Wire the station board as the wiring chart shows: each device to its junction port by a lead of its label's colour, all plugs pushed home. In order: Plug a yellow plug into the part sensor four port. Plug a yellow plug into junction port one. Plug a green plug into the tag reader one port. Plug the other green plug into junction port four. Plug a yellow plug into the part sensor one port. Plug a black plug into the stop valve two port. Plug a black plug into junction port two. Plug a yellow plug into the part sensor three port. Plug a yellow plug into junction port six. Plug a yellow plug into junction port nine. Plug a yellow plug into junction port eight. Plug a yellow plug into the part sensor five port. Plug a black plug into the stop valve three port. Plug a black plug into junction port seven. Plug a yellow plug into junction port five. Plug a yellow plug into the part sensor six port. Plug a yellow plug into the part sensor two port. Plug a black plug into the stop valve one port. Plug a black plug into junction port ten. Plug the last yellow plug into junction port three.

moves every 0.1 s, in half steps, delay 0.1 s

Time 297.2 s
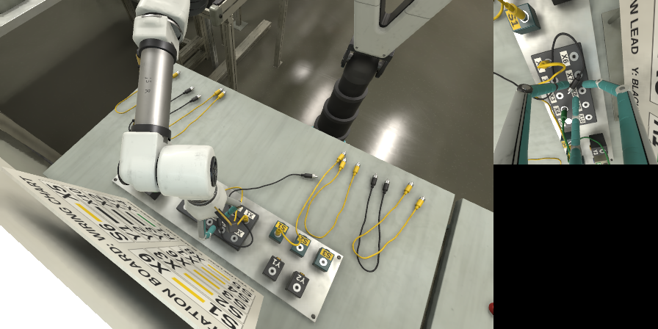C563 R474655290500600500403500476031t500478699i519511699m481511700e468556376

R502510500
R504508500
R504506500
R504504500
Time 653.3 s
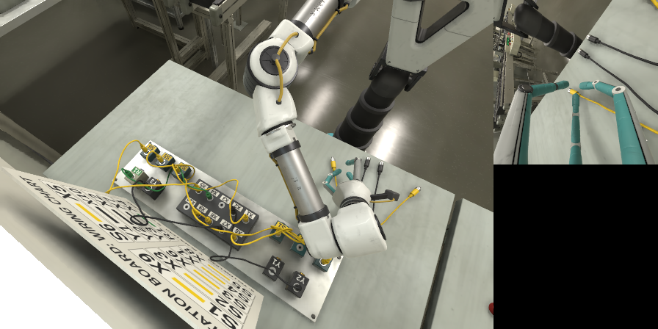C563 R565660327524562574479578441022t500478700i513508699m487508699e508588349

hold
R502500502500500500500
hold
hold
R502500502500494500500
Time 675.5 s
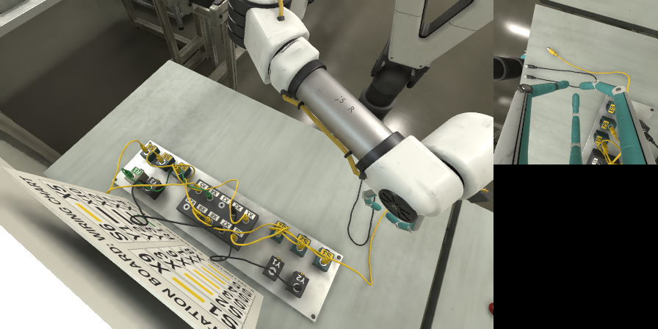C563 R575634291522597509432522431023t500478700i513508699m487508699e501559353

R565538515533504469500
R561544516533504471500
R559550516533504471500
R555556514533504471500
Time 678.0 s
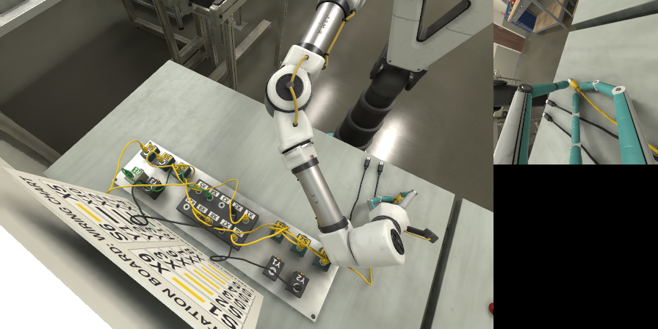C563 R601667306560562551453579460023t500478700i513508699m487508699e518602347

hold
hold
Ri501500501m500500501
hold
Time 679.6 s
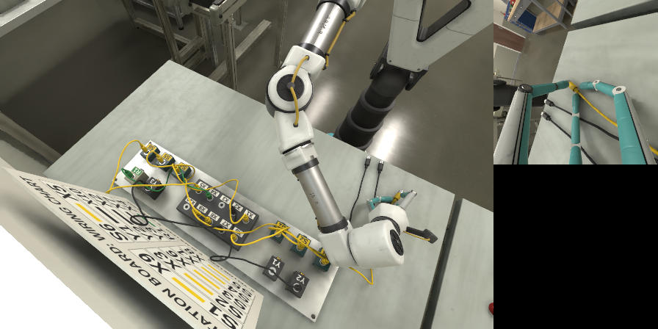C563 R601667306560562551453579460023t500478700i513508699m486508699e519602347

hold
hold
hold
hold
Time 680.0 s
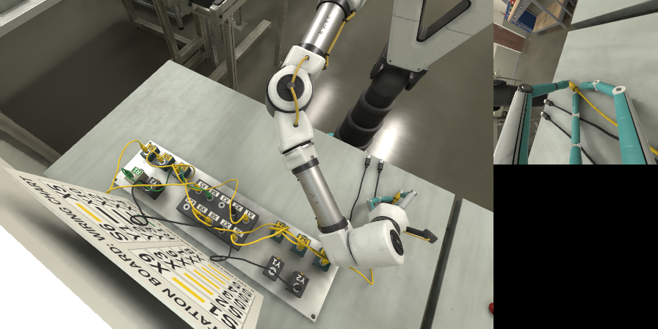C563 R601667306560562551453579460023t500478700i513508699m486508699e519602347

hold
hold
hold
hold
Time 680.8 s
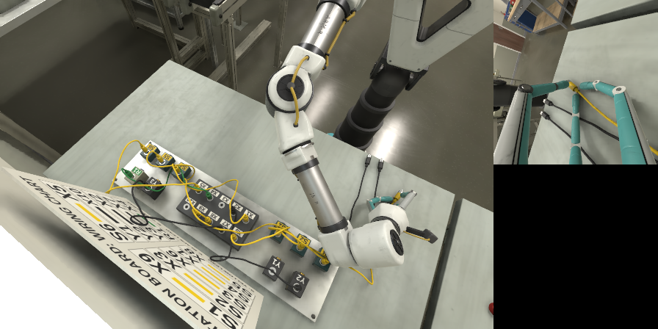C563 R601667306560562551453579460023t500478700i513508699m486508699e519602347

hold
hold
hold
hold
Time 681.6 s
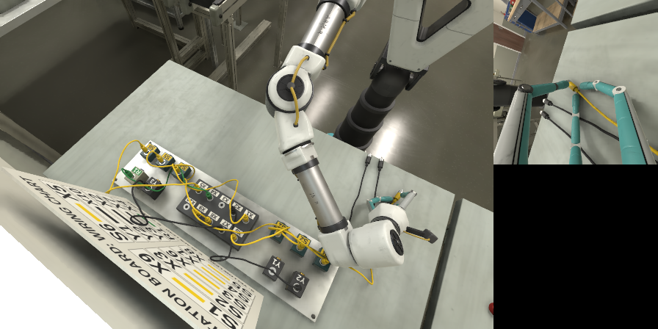C563 R601667306560562551453579460023t500478700i513508699m486508699e519602347

hold
hold
hold
hold
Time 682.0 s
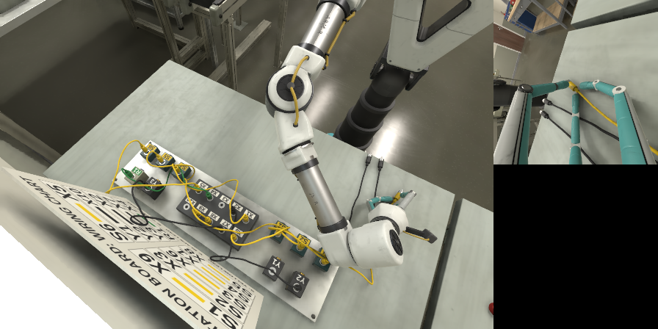C563 R601667306560562551453579460023t500478700i514508699m486508699e519602347

hold
Ri497498501m503499501
Rm504499501
Ri496499501
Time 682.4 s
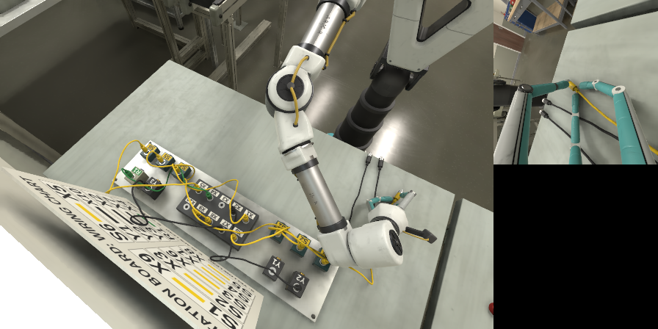C563 R601667306560562551453579460021t500478700i512506700m487506699e519602347

Ri495500501m505501501
Ri495501501m505501501
Ri494501500m506501501
hold
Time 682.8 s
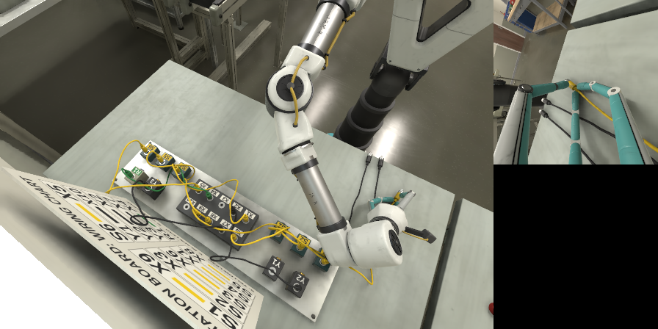C563 R600668306560562551453579460015t500478700i509504701m491505701e518602347

Ri499501499m501500499
Ri501502499m499502499
Ri502504499
Ri500504499
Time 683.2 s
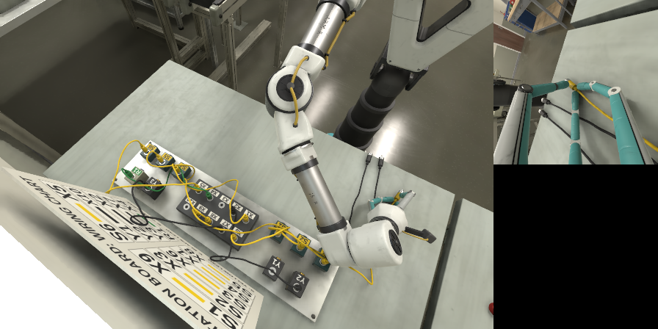C563 R601668307559562551453579460016t500478700i509504700m491504700e519602347

Ri498504499
Ri496503499m499502500
Ri494502500
hold
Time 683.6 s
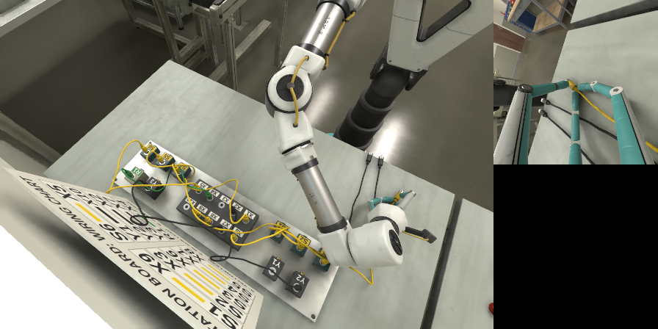C563 R601668306560562551453579460016t500478700i509506699m490505700e519602347

Ri497497501m505498500
Ri498496501m505499500
Ri498495500m506501500
Ri496496499m508501499
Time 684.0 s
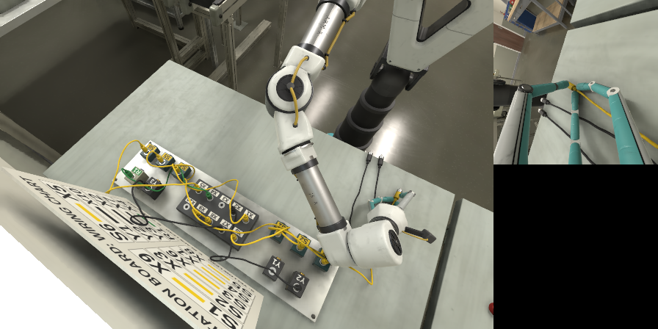C563 R600668306559562551453579460015t500478700i508503701m491504701e519602347

Ri494498498m510502498
Ri493501498m510501497
Ri493503498
Ri494504498m507500497
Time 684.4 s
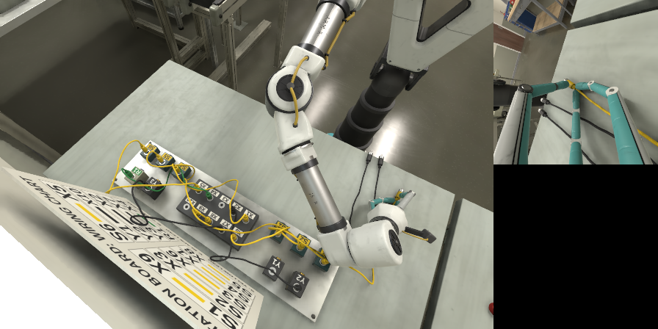C563 R601668307559562551453579460012t500478700i508502701m495504700e518602347

Ri498502499m500499500
Ri496503498m499497499
Ri495504498m499496499
Ri497502499m499495499
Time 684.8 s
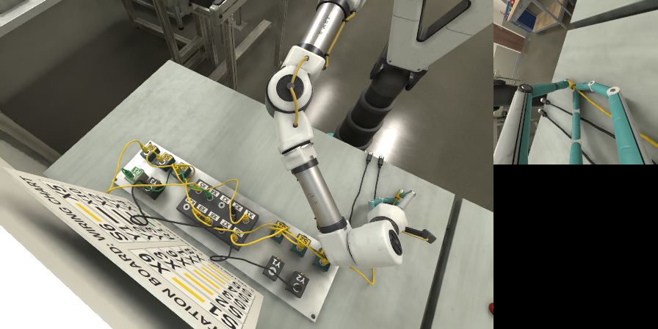C563 R601668306559562551453579460012t500478700i507503700m493504700e519602347

Ri499500500m502495499
Rm503499500
Rm503501500
Rm502502500
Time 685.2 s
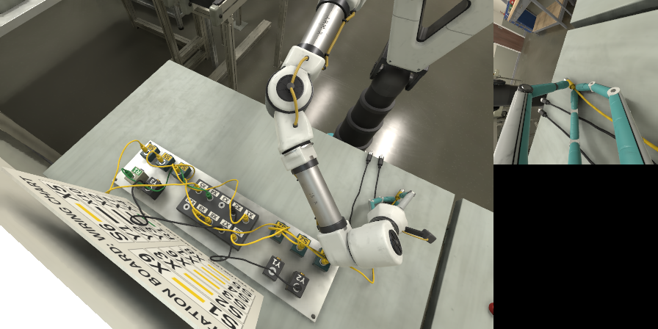C563 R601668306559562551453579460012t500478700i507503700m492501700e519603347

hold
hold
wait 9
R504476500491500511500t500506500i505503500m496505500
R500458500482500522500
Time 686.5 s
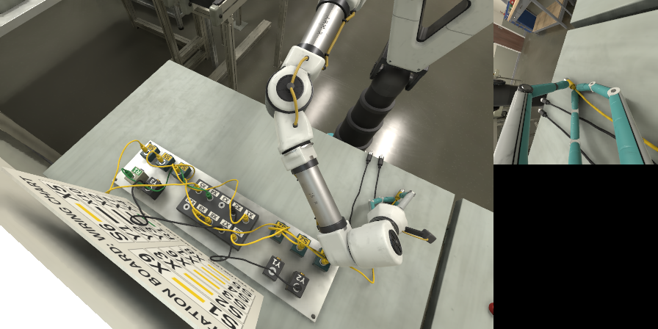C563 R601668306559562551453579460013t500478700i507504700m492502700e518603347

R474448495472500533500t500506500
R442460492470500537500t500504500e447412509
R415478485468500537500e446416517
R406494480468500537500e452426519
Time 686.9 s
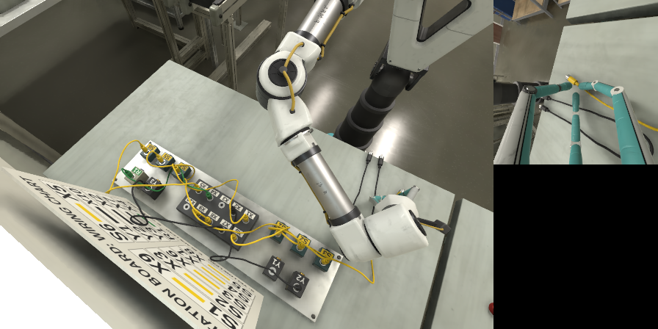C563 R596662305549577542442564450015t500485700i512507700m489507700e512592348

R418510478468498537500e464440514
R436520475468500537500e479450506
R456524473468500537500
R475522471468500537500
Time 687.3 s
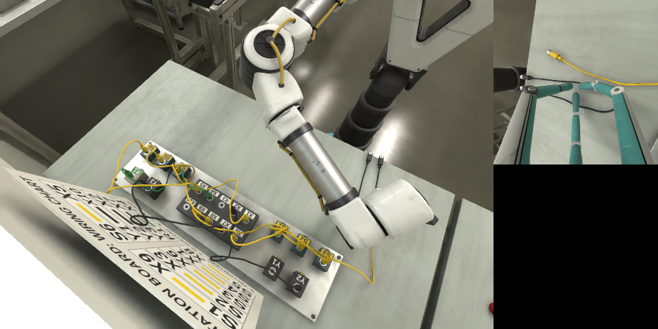C563 R580664300530592526431540440014t500487700i512507700m488507700e505580350

R485518470468500539500
R488512465470498537500
R483506454475500530500
R476506441482500520500
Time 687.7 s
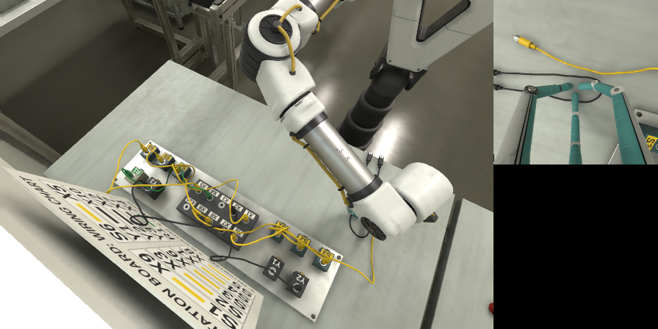C563 R575668294510599509425513435012t500487700i511505699m489505699e507572348

R469506432491500513500
R465506428i502502501m498504501
R469506432i503503501
R472506439m497505501
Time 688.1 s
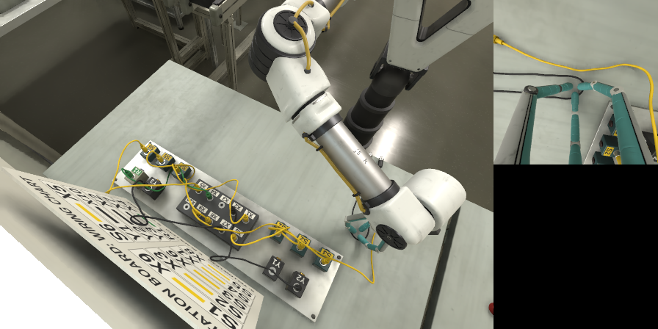C563 R569668283500600501425500434011t500487700i510505699m490504699e511570345

R479504454i504504502
R483504466
Ri505504502m498504502
R497504494i505504502
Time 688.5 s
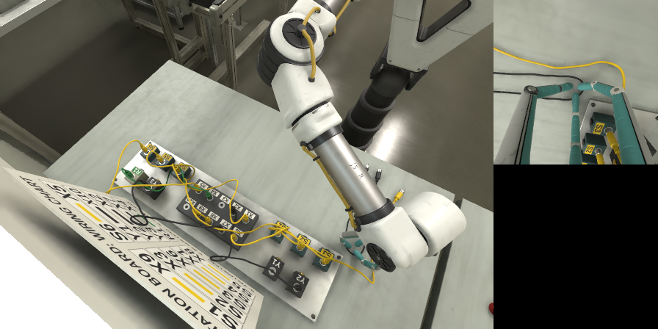C563 R565668274500600501425500434012t500487700i510505698m489507699e514572342

Ri505505502m498504502
Ri505504502
hold
hold
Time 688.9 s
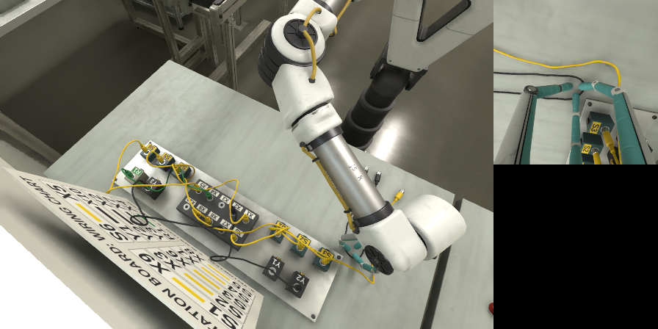C563 R564668273499600501425500434014t500487700i511507699m489507699e515572342

Rm497503502
Ri505503503
hold
hold
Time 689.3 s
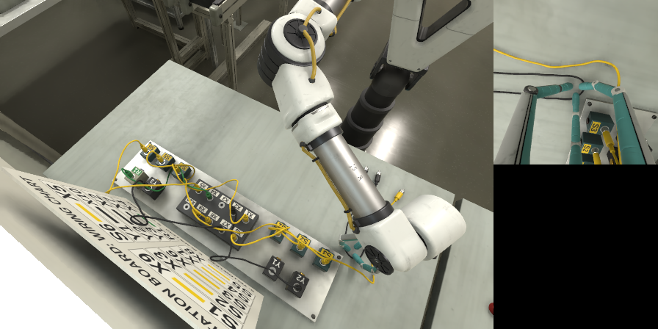C563 R564668273499600500425500434014t500487700i511507699m489507700e515572342

Ri505503502
hold
hold
hold
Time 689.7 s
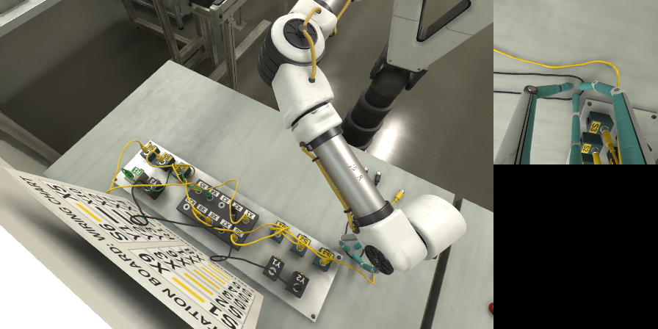C563 R564668273499600500425500434014t500487700i511507700m488507700e515572342

hold
hold
Rm497502501
Ri506503502
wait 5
Rt500499500
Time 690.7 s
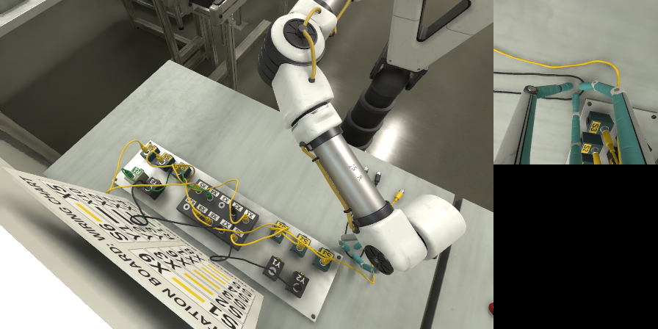C563 R564668273499600500425500434014t500487700i511507700m488507700e515572342

Rm497501501
hold
hold
hold
Rt500500499i507503501
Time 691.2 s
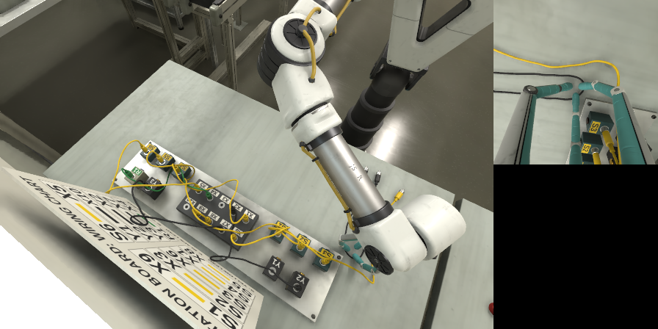C563 R564668273499600500425500434014t500486700i511507700m488507700e515572342

hold
R504502504
R505490509t500500501
R510474517502498496500i505502502
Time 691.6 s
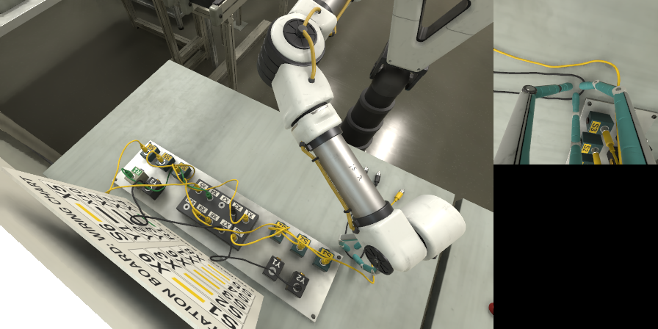C563 R564668273499600500425500434017t500486699i515508700m488508700e515572342

R515458532511494491500i503501501
R519452546520490484500i496498500m501499500
R521456554528486479500i494498499m502499499
R520466558530484477500i495498499
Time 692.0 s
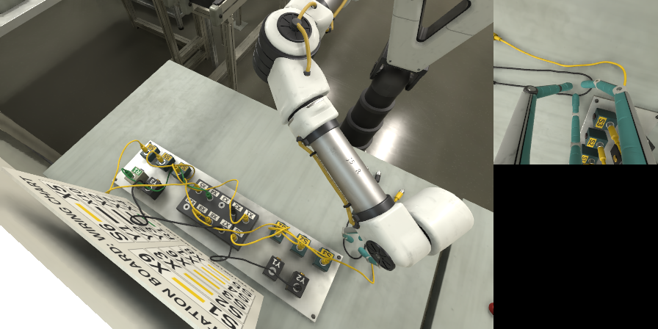C563 R567662279505600507427508432019t500486700i516508701m486508701e512570344

R522474561533482475500
R524478563533482475500m501500500
R524484565535482475500
R524488563533482475500
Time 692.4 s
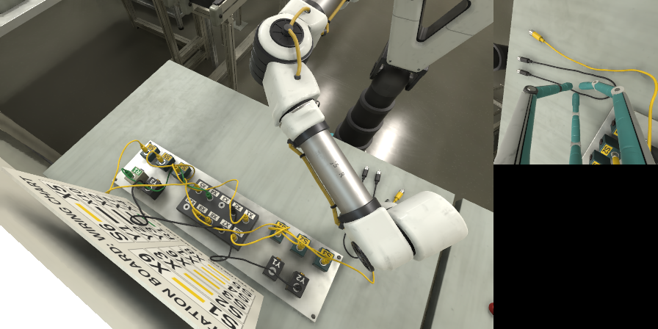C563 R571657290517595526437531429015t500486700i512507700m488507700e511573345

R526496565535482475500e508534499
R526500565533482475500
R526506565535482475500
R528510565533482475500
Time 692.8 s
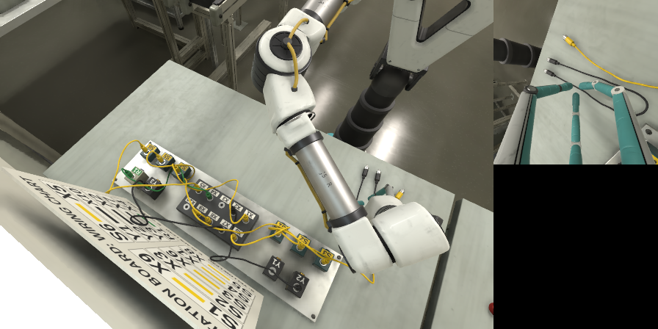C563 R575656302526585546451553431015t500486700i512507700m488507700e511578345

R528516565533482475500
R528522561532484477500
R525526551528486479500
R522524540524488482500
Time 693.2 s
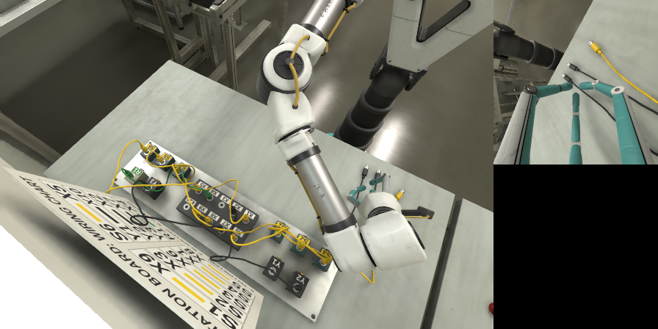C563 R580658314532570564467571439015t500486700i512507700m488507700e514587345

R517520528515492489500
R512514521509494495500
R507512513
R505508509
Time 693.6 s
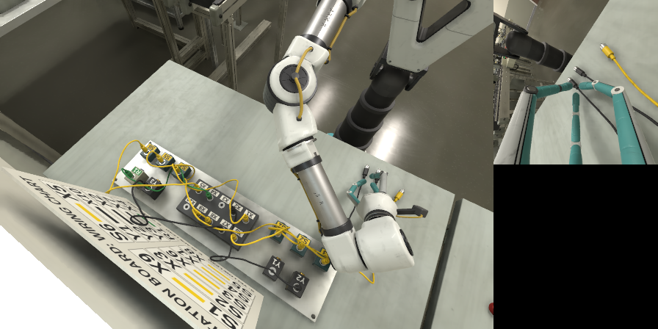C563 R582661319533562571474579444015t500486700i512507700m488507700e518594344

R504504504500500500500
hold
hold
hold
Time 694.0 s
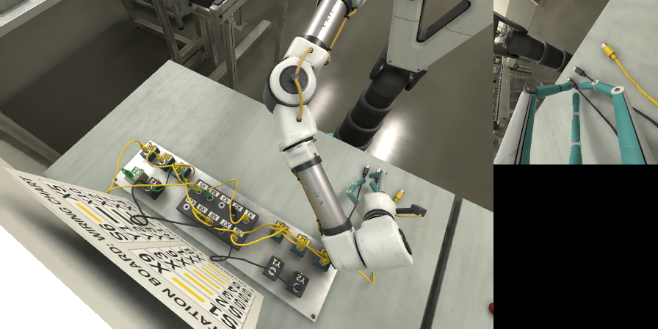C563 R582662320533561572475579444015t500486700i512507700m488507700e518595345

hold
Rt500496500i501500500m498501500
hold
Rt500496500
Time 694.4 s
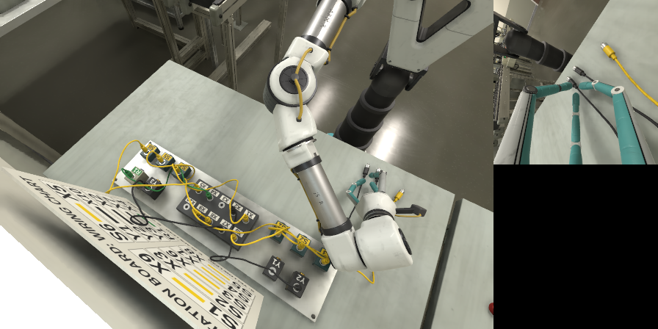C563 R582662320533561572475579444018t500484700i513507700m487508700e518595345

Rt500496500
Rt500496500
hold
hold
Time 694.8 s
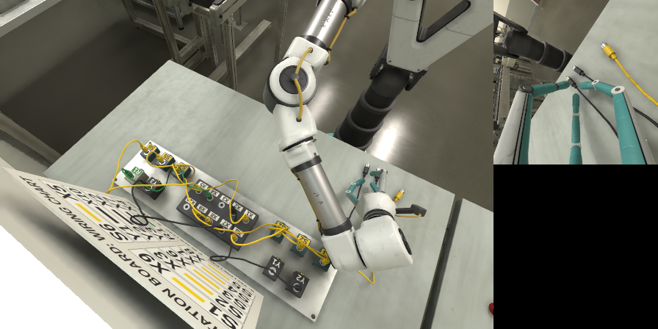C563 R582662320533561572475579444022t500479700i513507700m486508700e518595345

hold
hold
hold
hold
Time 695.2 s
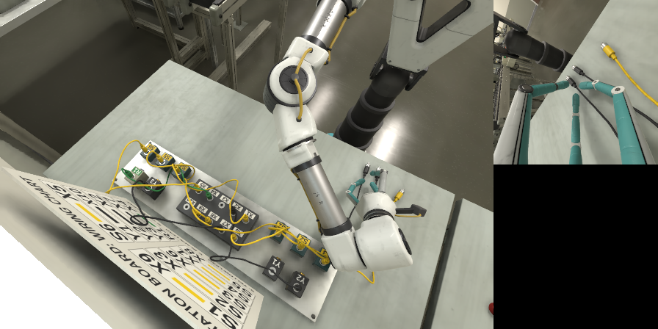C563 R582662320533561572475579444022t500478700i513507700m486508700e518595345

hold
hold
hold
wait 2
R507506527500504500500
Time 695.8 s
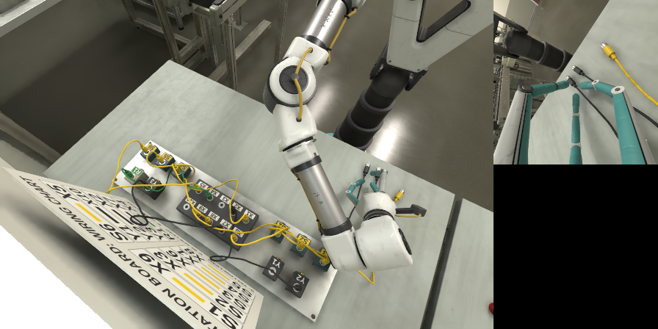C563 R582662320533561572475579444022t500478700i513507700m486508700e518595345

R511512547500506502500
R510520555
R508520539
R508518521
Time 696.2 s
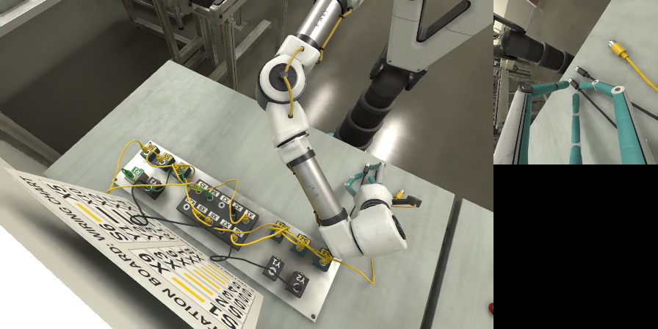C563 R583665327534562571473579444022t500478700i513507700m486508700e513596348

R505514507
R504510502
R502506500
R502504500
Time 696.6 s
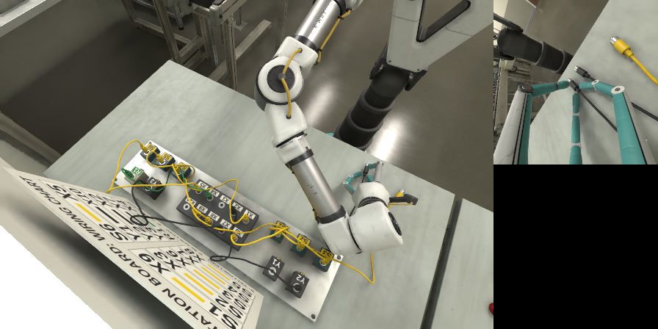C563 R584667328534562571473579445022t500478700i513507700m486508700e513598349

Ri500501500
Ri501502500
Ri501504499m501503500
Ri501505500m501504501
Ri501506501m501505501
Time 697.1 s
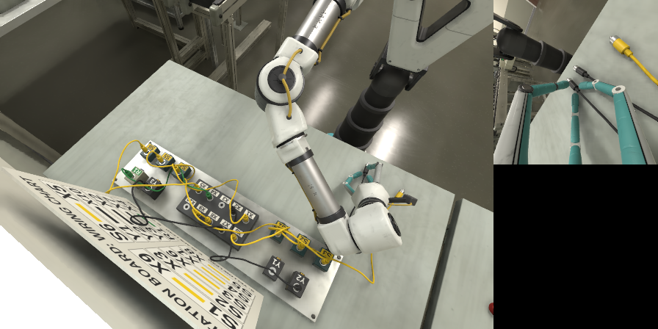C563 R584667328534562571473579445022t500478700i513507699m487506699e513598349

Ri495502501m506502501
Rm506503501
Ri495501501m506502501
Ri495500501m506501500
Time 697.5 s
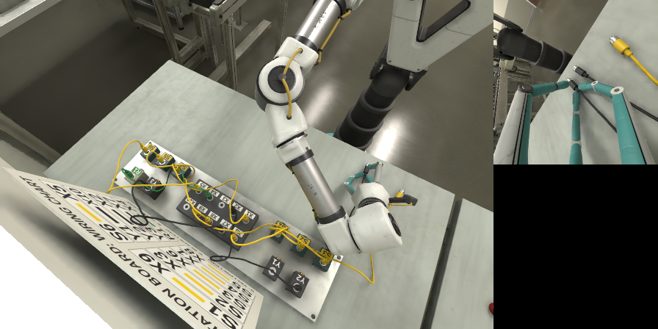C563 R584667328534562571473579445017t500478700i510507699m491506700e513598349

Ri496500501m506499500
Ri495499500m506498498
Ri494498499
Ri493497498m504499498
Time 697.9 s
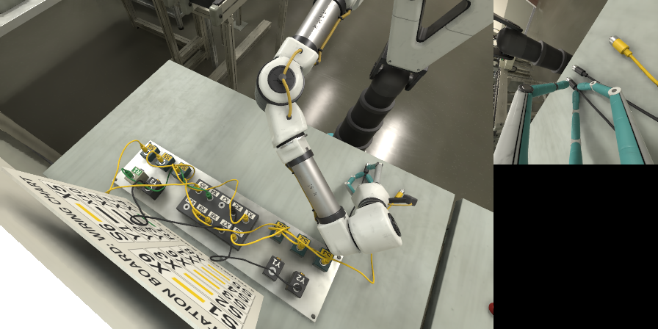C563 R584668328534562571473579445015t500478700i509505701m492505701e513598349

Ri492498497m503500498
Ri493499497
Ri493501498m504501498
Ri494501498m506501498
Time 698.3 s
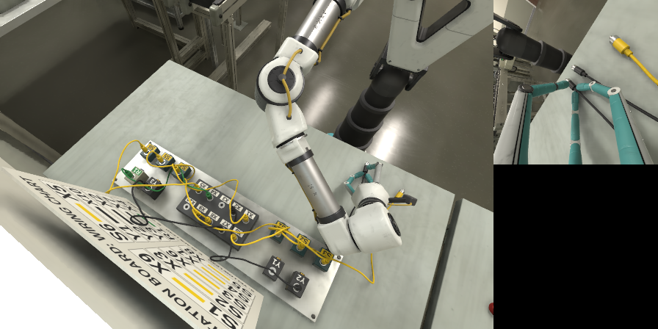C563 R584668328534562571473579445015t500478700i507504700m490504700e513599349

hold
hold
hold
Ri498498500m505498500
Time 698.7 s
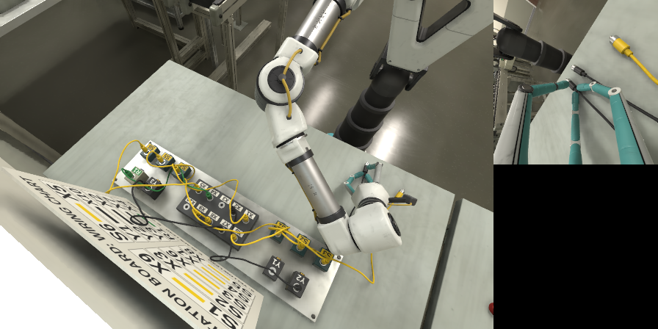C563 R584668328534562571473579445015t500478700i507505700m490505700e513598349

Ri496496499m505499500
hold
Ri493497499m508499499
Ri492498498m509500498
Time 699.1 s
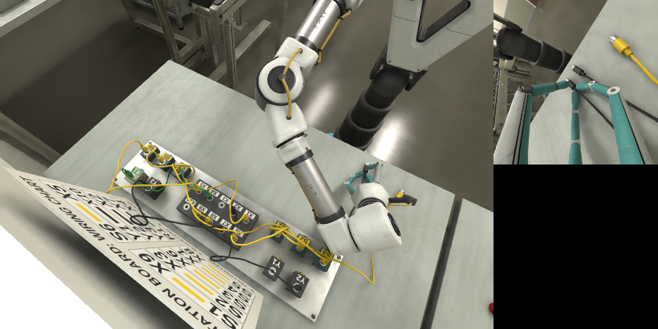C563 R584668328534562571473579445014t500478700i508503700m491504701e513598349

Ri490500497m511500497
hold
hold
hold
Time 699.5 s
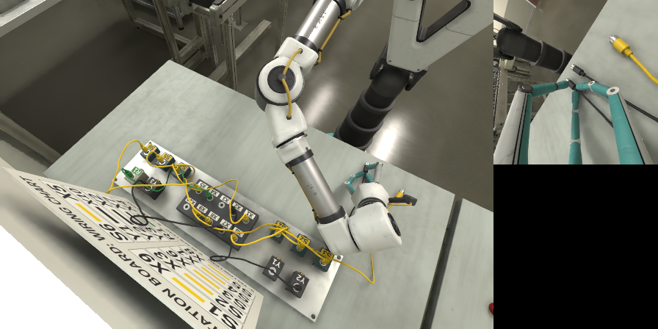C563 R584668328534562571473579445014t500478700i508503701m492504701e513598349

hold
hold
hold
R498484496
